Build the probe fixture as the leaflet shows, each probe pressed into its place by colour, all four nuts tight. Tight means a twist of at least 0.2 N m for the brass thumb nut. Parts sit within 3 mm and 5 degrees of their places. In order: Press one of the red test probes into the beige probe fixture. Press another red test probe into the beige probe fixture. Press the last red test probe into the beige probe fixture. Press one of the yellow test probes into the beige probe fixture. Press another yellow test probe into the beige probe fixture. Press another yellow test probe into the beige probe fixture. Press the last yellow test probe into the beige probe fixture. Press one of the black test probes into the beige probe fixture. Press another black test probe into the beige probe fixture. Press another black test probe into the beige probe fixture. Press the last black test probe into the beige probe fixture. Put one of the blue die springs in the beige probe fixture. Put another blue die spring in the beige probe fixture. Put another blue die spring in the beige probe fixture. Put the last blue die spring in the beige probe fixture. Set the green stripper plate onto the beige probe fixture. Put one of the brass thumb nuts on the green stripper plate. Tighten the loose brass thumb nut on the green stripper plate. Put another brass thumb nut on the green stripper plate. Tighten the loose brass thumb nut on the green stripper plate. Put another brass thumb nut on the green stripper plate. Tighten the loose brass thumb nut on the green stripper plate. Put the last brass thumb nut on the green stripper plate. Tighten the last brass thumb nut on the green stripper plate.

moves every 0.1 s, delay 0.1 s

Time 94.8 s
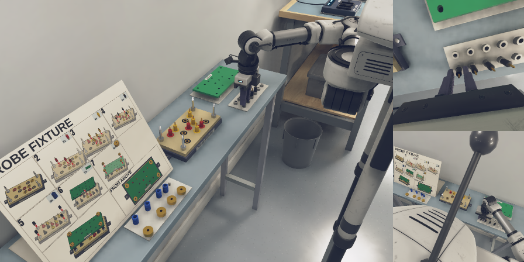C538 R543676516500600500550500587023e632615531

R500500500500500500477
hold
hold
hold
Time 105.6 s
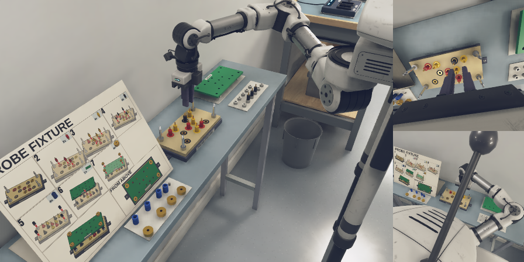C538 R496656490499600500550500587019e579600532

R546500529
R547500529
R547500529
R546501528
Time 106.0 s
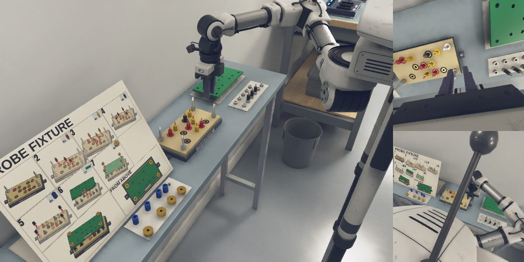C538 R515656502499600500550500587023e602600535

R545501527
R544500527
R544500529
R544506529
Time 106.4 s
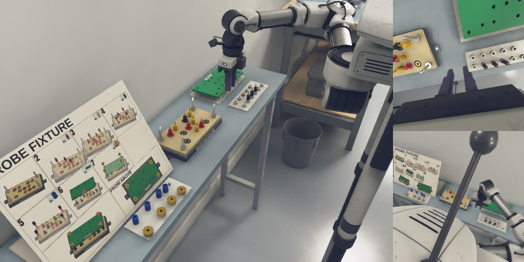C538 R533656513499600500550500587023e624604532

R540515527
R528528518
R514536509
R504536502
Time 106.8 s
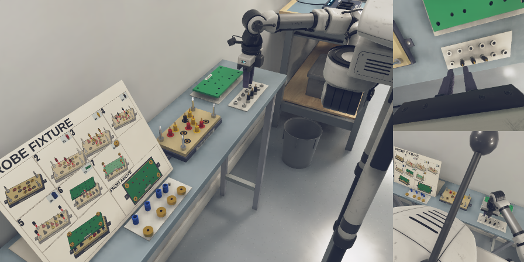C538 R547664522499600500550501587023e638611529

R500529500
R499519500
R499512501
R500506500
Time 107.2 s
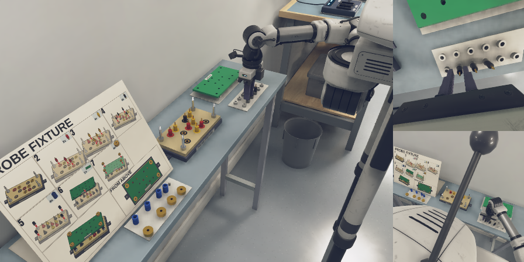C538 R547675523499600500550500587023e638615529

hold
hold
hold
R500500501500500500477
hold
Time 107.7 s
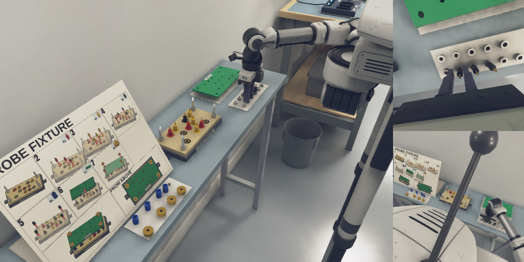C538 R547676523499600500550500587023e638616529

R500500500
hold
hold
hold
hold
